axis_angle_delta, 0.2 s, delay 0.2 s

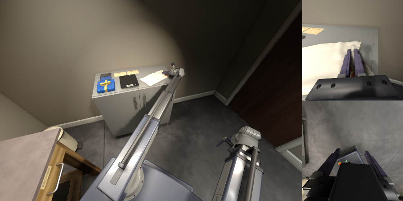R 466 -276 674, 0 0 -100, -53 -85 0, 80. L 987 392 818, 38 83 -40, 91 -42 0, 9. Camera 32 38 1377, 63 33 -70, 47 -88 0

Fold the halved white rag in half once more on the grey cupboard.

right position: 0.0 0.0 0.0
left position: -0.5 0.1 2.2; rotation: -0.01 -0.97 0.23 14.0; gripper: 0.5
